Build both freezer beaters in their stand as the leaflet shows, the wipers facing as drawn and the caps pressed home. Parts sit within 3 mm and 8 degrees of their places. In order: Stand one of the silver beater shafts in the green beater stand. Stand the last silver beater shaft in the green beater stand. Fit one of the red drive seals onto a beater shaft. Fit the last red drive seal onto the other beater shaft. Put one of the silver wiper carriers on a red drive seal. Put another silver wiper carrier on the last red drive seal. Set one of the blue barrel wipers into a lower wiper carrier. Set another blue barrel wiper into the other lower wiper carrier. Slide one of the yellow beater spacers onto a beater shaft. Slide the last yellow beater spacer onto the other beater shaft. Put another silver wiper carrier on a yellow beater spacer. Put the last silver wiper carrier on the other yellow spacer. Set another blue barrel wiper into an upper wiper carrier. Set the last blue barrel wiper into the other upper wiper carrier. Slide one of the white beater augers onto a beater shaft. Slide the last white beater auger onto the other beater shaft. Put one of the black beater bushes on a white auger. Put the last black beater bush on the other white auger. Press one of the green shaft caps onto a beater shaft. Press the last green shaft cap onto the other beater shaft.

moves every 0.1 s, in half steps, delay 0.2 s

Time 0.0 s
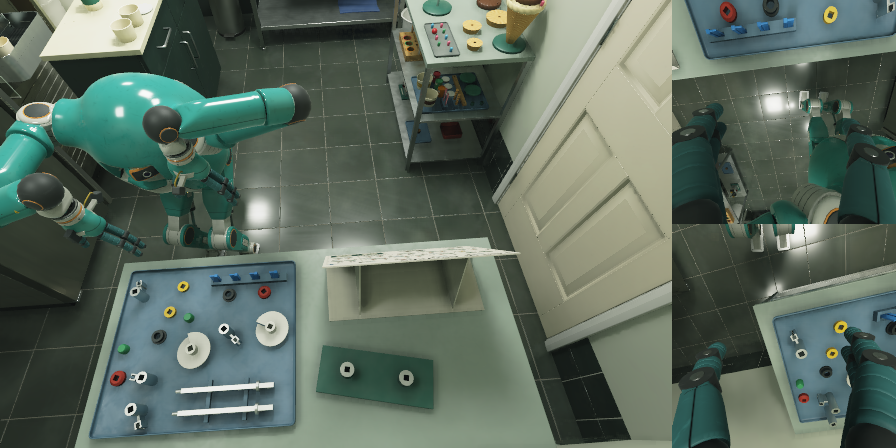C557 R348691352500600500600500490126t500425646i512574647m488574647e282664363 L410674378500600500400500510126t500575645i512426647m488426647e465641421

hold
R500494500 L500496500
R500482500e501482503 L499482502e504498489
R501466503498500499500e500466507 L501468503498500499500e507488483
R501452503497500501500e501452510 L502456501497500501500e504464498
R500444500e505448512 L499446502e495436520
R500444500e504450514 L499442502e489424531
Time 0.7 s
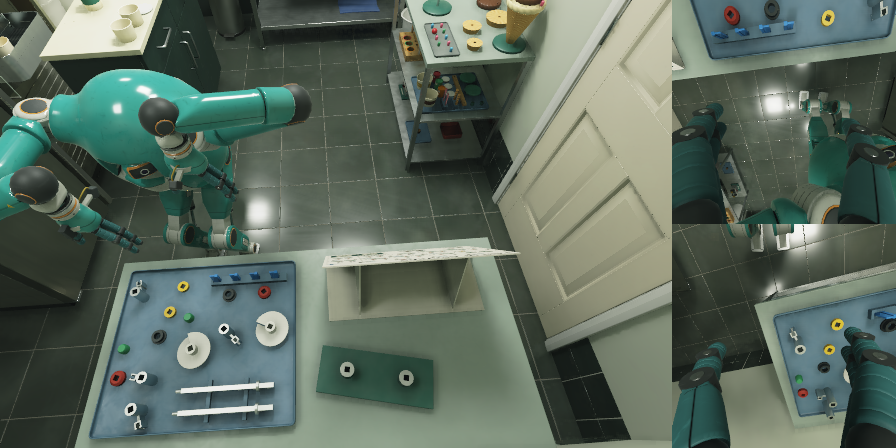C557 R348683352500600499600500490126t500425646i512574647m488574647e282657365 L410667379500600499400500510126t500575645i512426647m488426647e466637420

R499454502498500499500e502456513 L499454502498500499500e491432527
R499460502e501458514 L501460503e494438527
R502456501e504456516 L499458502e490432529
R502460501e503458518 L499460502e489430531
R499462502e504458521 L500460500e488430532
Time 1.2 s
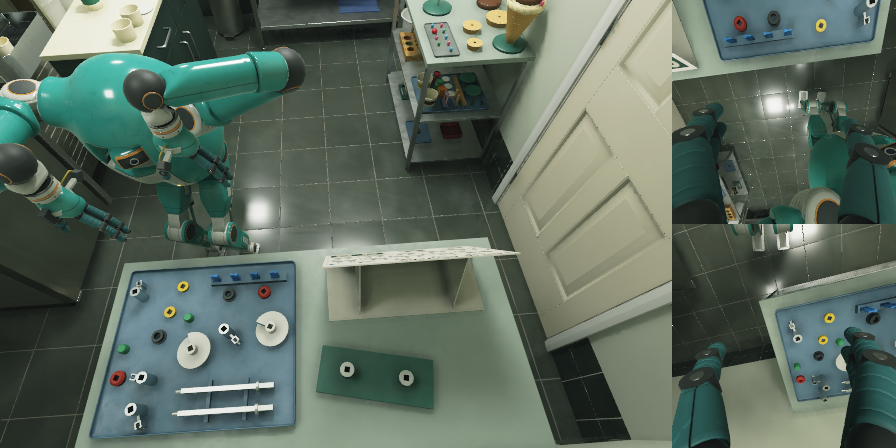C557 R348669352500600498600500490126t500425646i512574647m488574647e283644369 L410654379500600498400501510126t500575645i512426647m488426647e463617428

R499462502e505458524 L500462500499500502500e486426533
R500462500e506458529 L500462500e479418536
R501468498e507460532 L501466498500500500500e472412537
R499484497502500501500e508470534 L500480496503500499500e464414530
R499502495504500500500 L500496493
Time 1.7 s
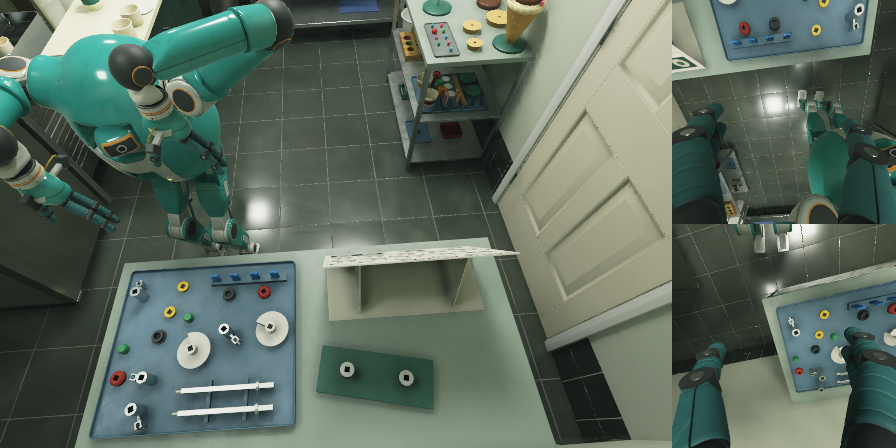C557 R348659353500600498600500490126t500425646i512574647m488574647e284632376 L410643380500600498400500510126t500575645i512426647m488426647e457595437

R500510496 L500506493502500501500
L500508496
R501492498
hold
hold
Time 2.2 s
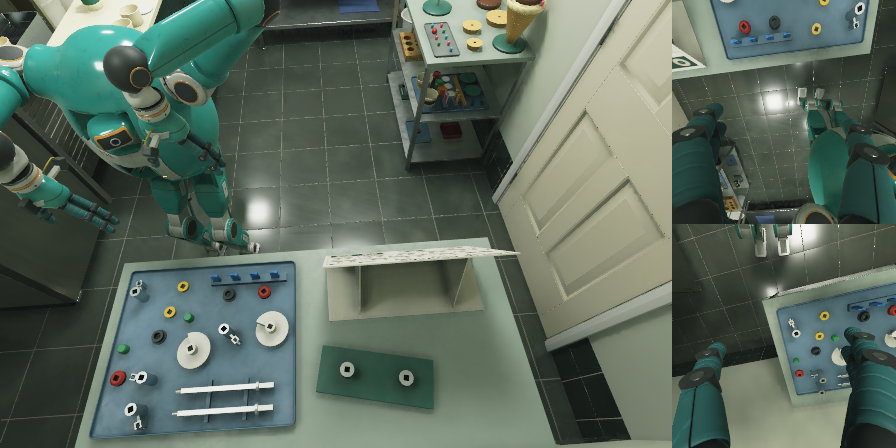C557 R348660351500600500600500490126t500425646i512574647m488574647e285632378 L410643378500600500400500510126t500575645i512426647m488426647e454589438

R491496504
R476496505e473492503
R457494510e450480503
R443490516e430470506
R431494516e419470509
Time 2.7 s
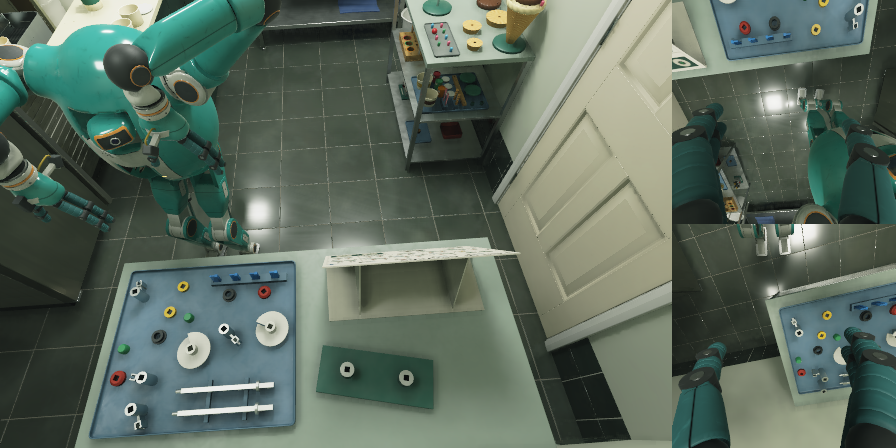C557 R343659353500600500600500490126t500425646i512574647m488574647e279629379 L410643378500600500401500510126t500575645i512426647m488426647e454588439

R426492517e413464515 Le502504497
R420492519e411462523
R417492519e410462529
R416490521e414454538
R416494521e417456545
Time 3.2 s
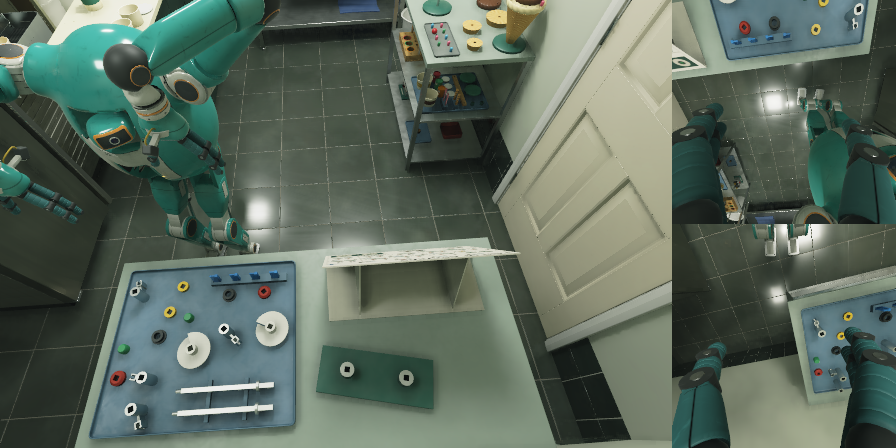C557 R322657358500600499600500490126t500425646i512574647m488574647e255620383 L410643378500600500400500510126t500575645i512426647m488426647e454588439

R417492519
R418494518
R422494515e436500539
R429494515
R443496516
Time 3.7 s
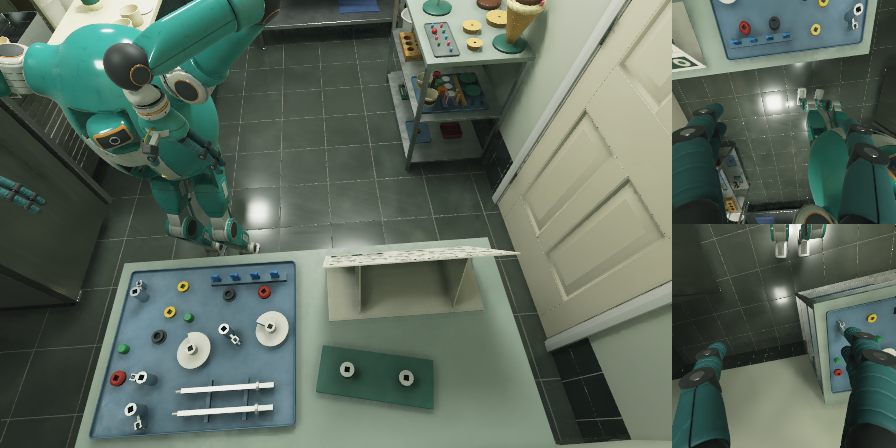C557 R300656363500600500600500490126t500425646i512574647m488574647e234615395 L410643378500600500400500510126t500575645i512426647m488426647e454588439

R456496512
R474496506
hold
hold
hold
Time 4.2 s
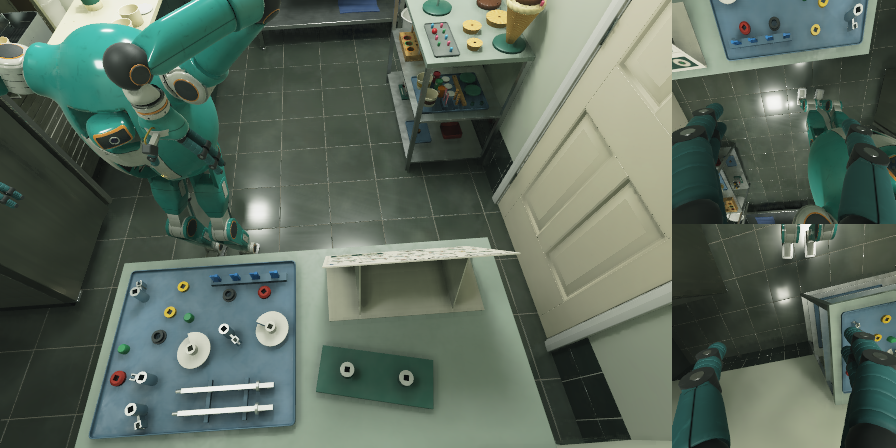C557 R290655366500600500600500490126t500425646i512574647m488574647e226615401 L410643379500600500400500510126t500575645i512426647m488426647e454588439

hold
hold
B500502500
B501504501
B501507501
B501509502
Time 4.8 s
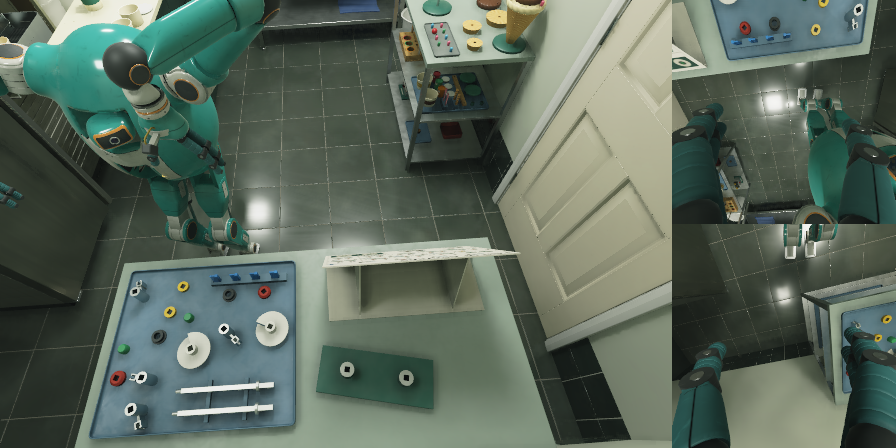C557 R290655365500600500600500490126t500425646i512574647m488574647e228615400 L410643379500600500400500510126t500575645i512426647m488426647e455588439

B502512502
B502515503
B502517503
B503519503
B504522504
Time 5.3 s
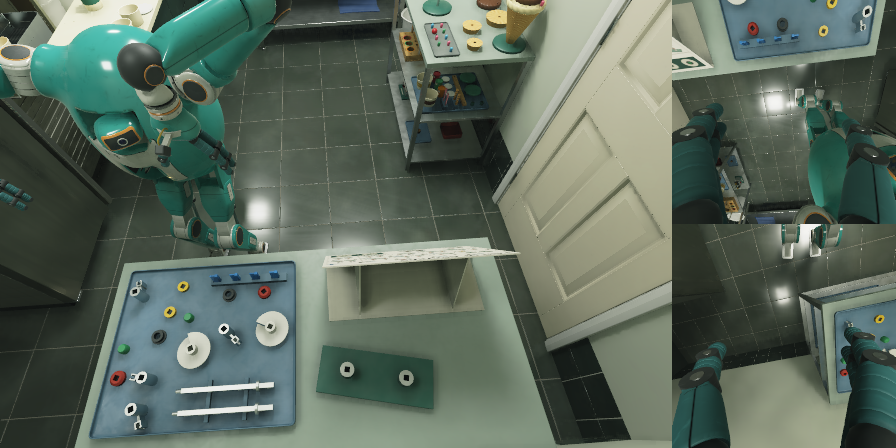C557 R298655363500600500600500491126t500425646i512574647m488574647e235615398 L418643377500600500400500509126t500575645i512426647m488426647e462588438

B504524505
B503526505
B504528505
B504530505
B504532506
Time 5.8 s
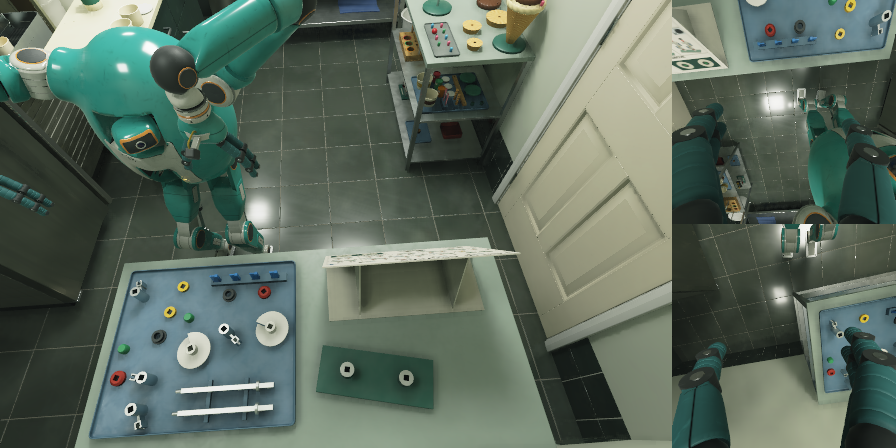C557 R313655359500600500600500493126t500425646i512574647m488574647e249615393 L433643376500600500400500507126t500575645i512426647m488426647e476588437

B505533506
B505534506
B505535506
B505537507
B506538507
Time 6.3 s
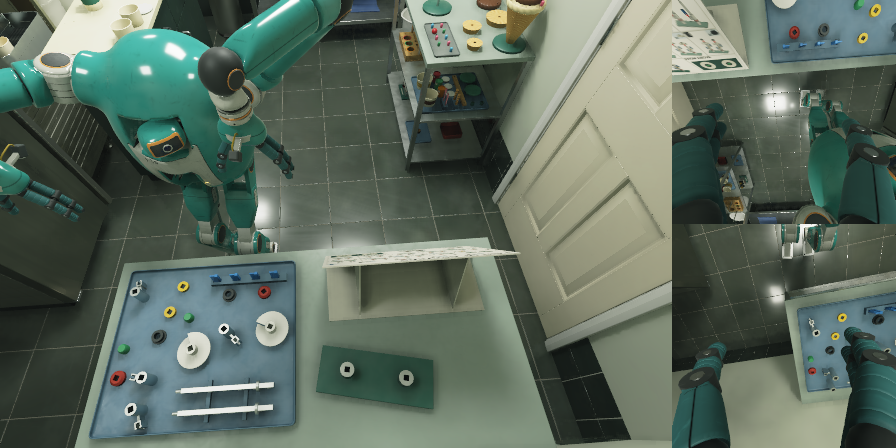C557 R334655354500600500600500495126t500425646i512574647m488574647e269615387 L453643374500600500400500505126t500575645i512426647m488426647e494588436

B506539507
B506539507
B505539507
B505539507
B505539507
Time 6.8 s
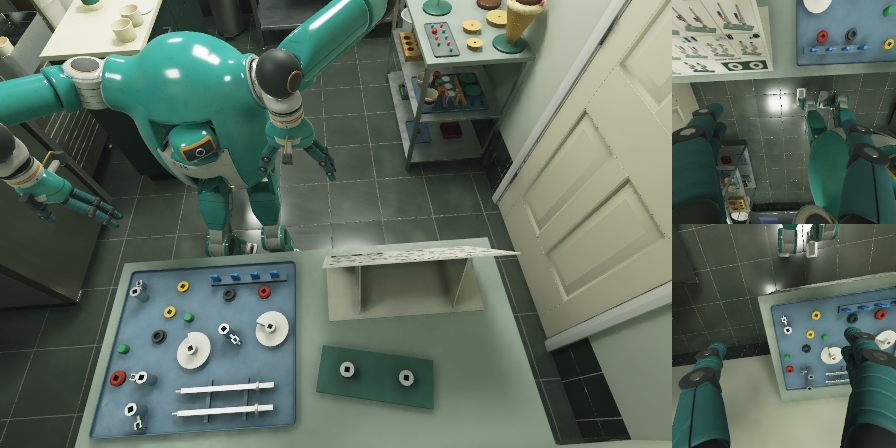C557 R358655349500600500600500498126t500425646i512574647m488574647e292615380 L476643372500600500400500502126t500575645i512426647m488426647e516588435

B506539507
B506539507
B506539507
B505538507
B505537507
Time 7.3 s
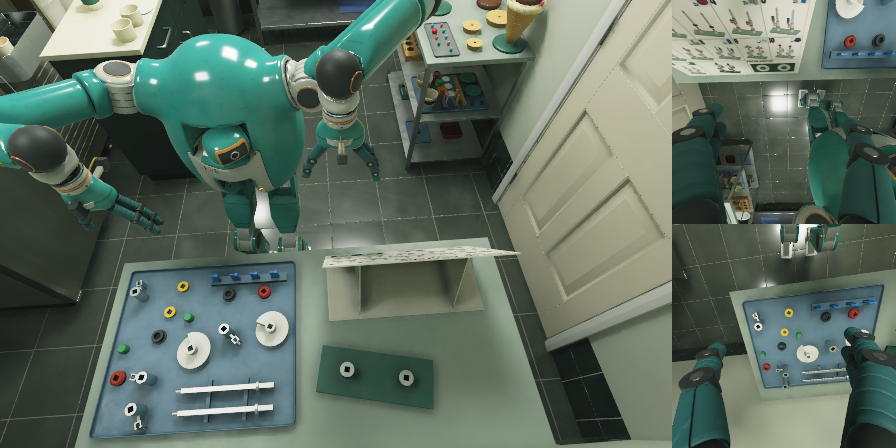C557 R382655345500600500600500501126t500425646i512574647m488574647e316615373 L500643370500600500400500500126t500575645i512426647m488426647e538588435

B505535506
B505534506
B505533506
B504532506
B504530505
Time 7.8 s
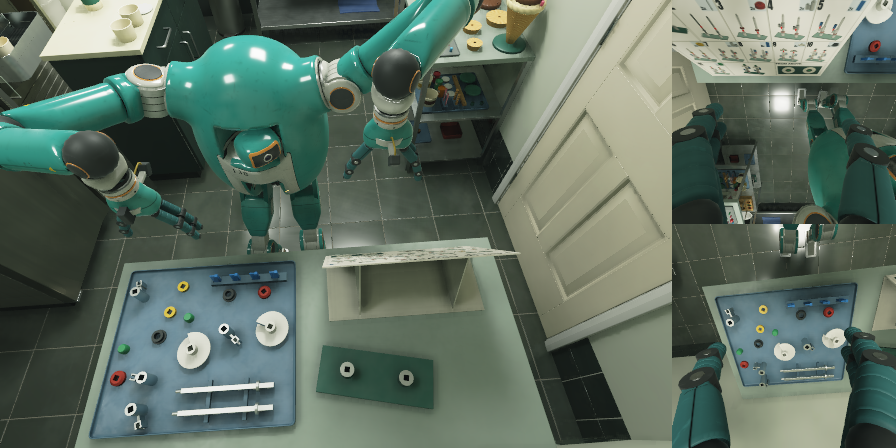C557 R404655342500600500600500503126t500425646i512574647m488574647e337615368 L521643370500600500400500497126t500575645i512426647m488426647e557588435

B504528505
R497500500 B504525505
B504523505
B503521504
B502519503
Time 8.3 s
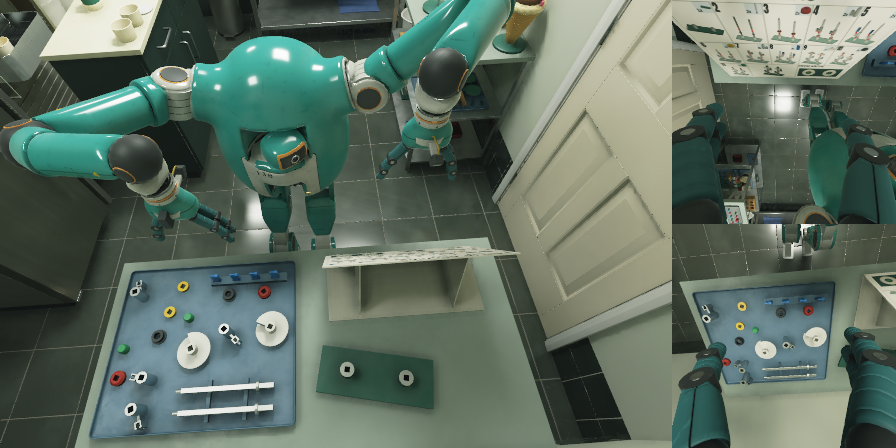C557 R421655339500600500600500505126t500425646i512574647m488574647e353615365 L537643370500600500400500495126t500575645i512426647m488426647e572588436

B502517503
B502515503
B502512502
B502509501
B501506501
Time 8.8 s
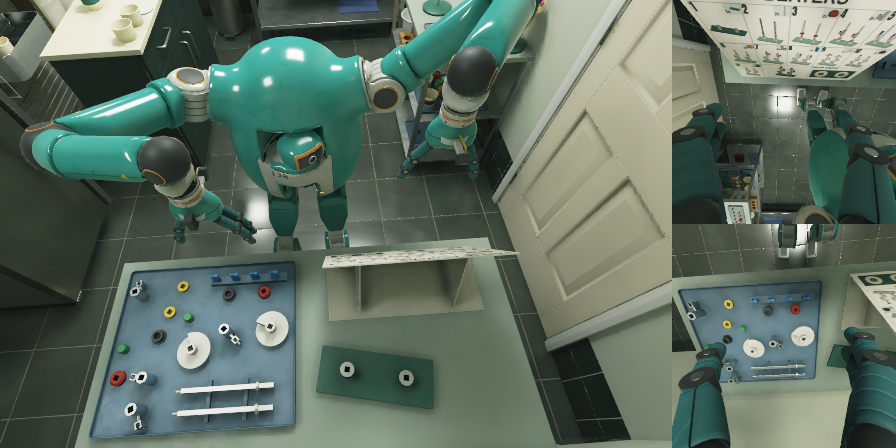C557 R431655338500600500600500506126t500425646i512574647m488574647e363615363 L547643370500600500400500494126t500575645i512426647m488426647e581588437

B500503501
hold
hold
hold
hold
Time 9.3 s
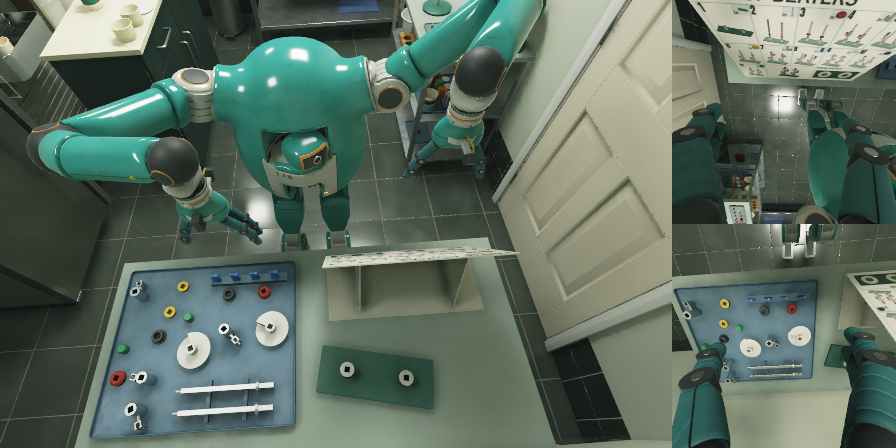C557 R433655338500600500600500506126t500425646i512574647m488574647e365615363 L549643370500600500400500494126t500575645i512426647m488426647e583588437

hold
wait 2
E501504
E504524
E509554
E513582
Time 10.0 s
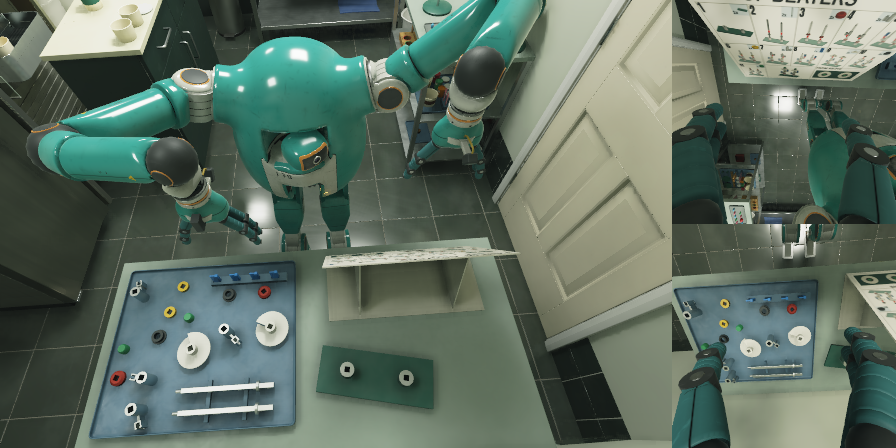C557 R433655338500600500600500506126t500425646i512574647m488574647e365615363 L549643370500600500400500494126t500575645i512426647m488426647e583588437

E516595
E514586
E510558
hold
hold
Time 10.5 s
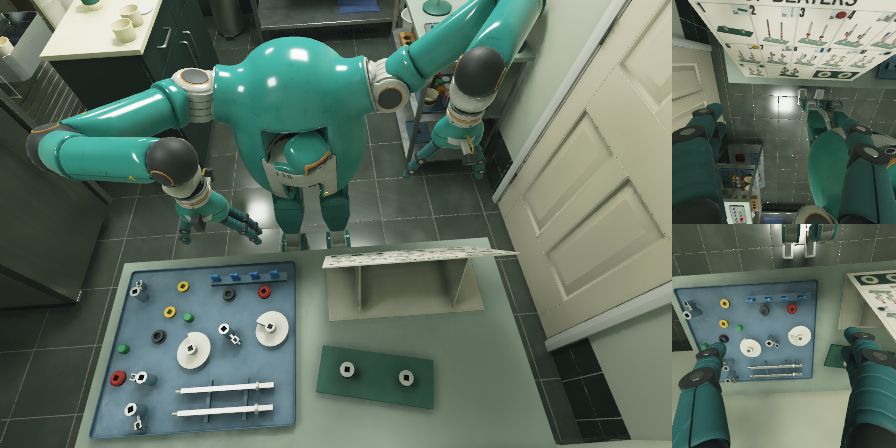C557 R433655338500600500600500506126t500425646i512574647m488574647e365615363 L549643370500600500400500494126t500575645i512426647m488426647e583588437

hold
hold
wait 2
E498500
E485500
E459500
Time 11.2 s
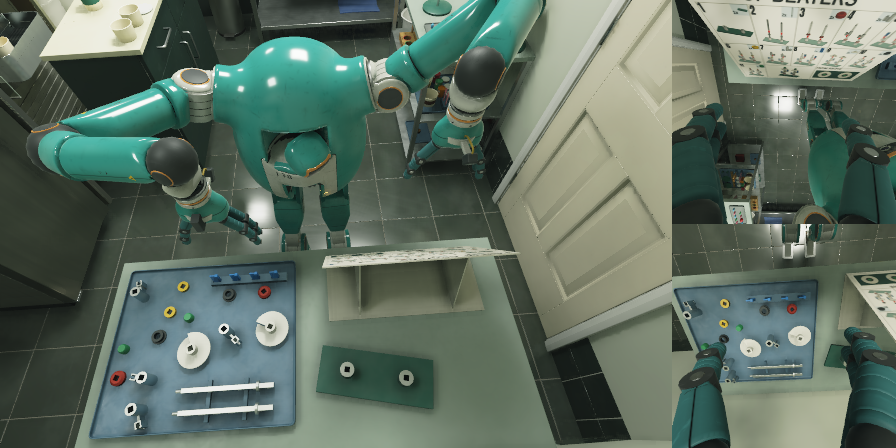C557 R433655338500600500600500506126t500425646i512574647m488574647e365615363 L549643370500600500400500494126t500575645i512426647m488426647e583588437

E426500
E395500
E373500
E363500
E368500
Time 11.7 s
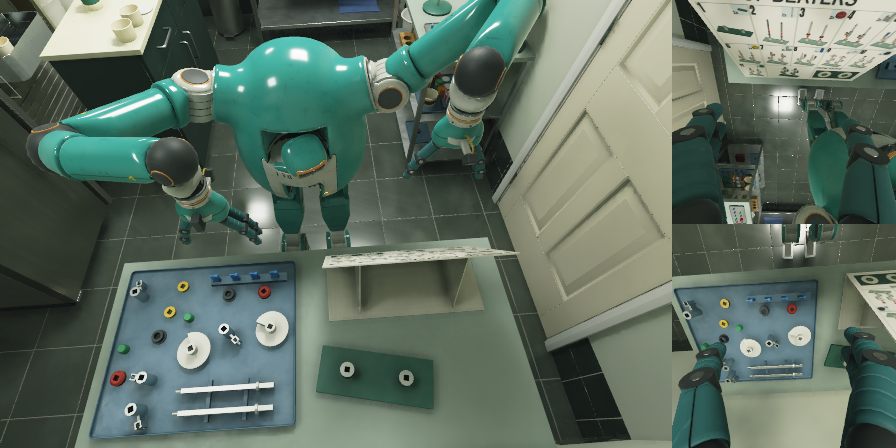C557 R433655338500600500600500506126t500425646i512574647m488574647e365615363 L549643370500600500400500494126t500575645i512426647m488426647e583588437

E387500
E418500
E453500
hold
hold
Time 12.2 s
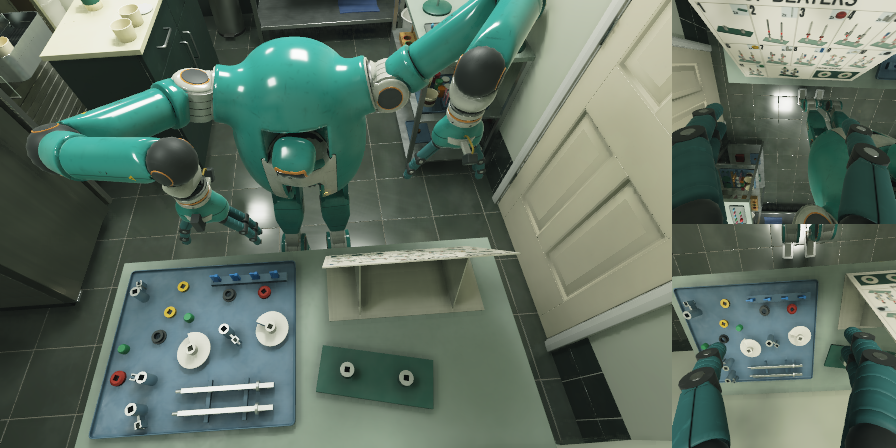C557 R433655338500600500600500506126t500425646i512574647m488574647e365615363 L549643370500600500400500494126t500575645i512426647m488426647e583588437

hold
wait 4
R498500500 B500500501
R496500501500502500500 B500500503
R492500502 B500500505
R491500504500502500500 B500500506
